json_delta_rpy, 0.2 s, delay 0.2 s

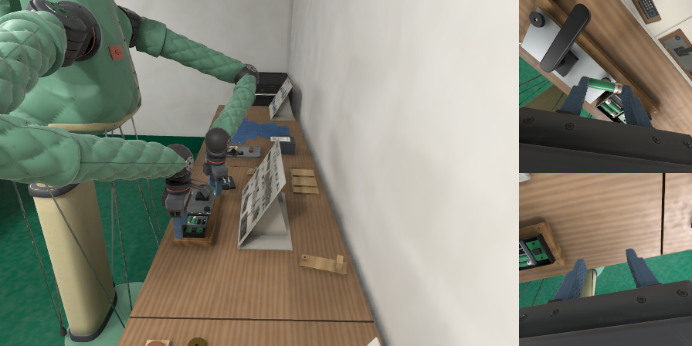R 398 -362 182, 0 0 -100, 0 -100 0, 60. L 455 -36 138, -9 14 -99, 49 -85 -17, 49. Base. Camera 603 -1183 745, 2 91 -42, 100 0 3

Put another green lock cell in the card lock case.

{"right": {"position": {"x": -0.2, "y": -0.3, "z": 0.1}}, "left": {"position": {"x": -19.1, "y": -23.6, "z": -21.9}, "rotation": {"roll": 0.3, "pitch": 0.2, "yaw": -10.2}, "grip": 0.36}}
